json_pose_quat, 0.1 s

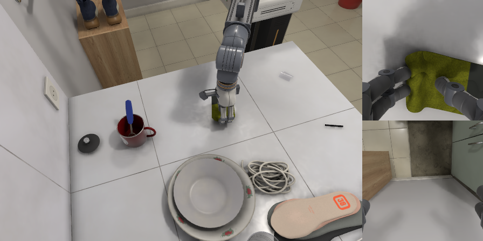R 668 46 257, 0 0 -100, 0 100 0, 126, tips 0 -75 146, 12 74 147, -12 74 147. L 358 633 24, -1 1 -100, -15 -99 -1, 30, tips 0 24 145, 12 -23 146, -12 -23 146. Camera 599 1068 696, -12 -56 -82, -96 29 -6
{"right": {"position": [0.668, 0.046, 0.257], "rotation": [0.000, 0.000, -1.000, -0.001], "gripper": 0.126, "thumb": [0.000, -0.075, 0.146], "index": [0.012, 0.074, 0.147], "middle": [-0.012, 0.074, 0.147]}, "left": {"position": [0.358, 0.633, 0.024], "rotation": [0.004, -0.997, 0.077, 0.003], "gripper": 0.030, "thumb": [0.000, 0.024, 0.145], "index": [0.012, -0.023, 0.146], "middle": [-0.012, -0.023, 0.146]}}

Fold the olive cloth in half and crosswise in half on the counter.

{"left": {"position": [0.358, 0.633, 0.032], "gripper": 0.031, "thumb": [0.000, 0.025, 0.146], "index": [0.012, -0.024, 0.146], "middle": [-0.012, -0.024, 0.146]}}
